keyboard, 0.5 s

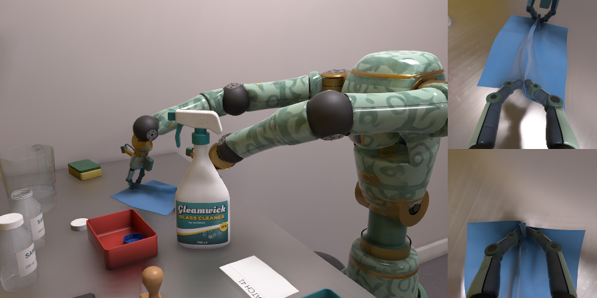R -245 393 995, -29 94 17, 51 0 86, 1, tips 0 -4 98, 0 7 98. L -100 362 894, -68 67 30, 41 0 91, 0, tips 0 7 98, 0 -4 98. Camera 405, 0 28 96, 100 1 0

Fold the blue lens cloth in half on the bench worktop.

R> d2 r19 w2 k1 q1 l2 x1 thumb 0 22 -24 index 0 -26 -37 L> d1 r10 w2 x1
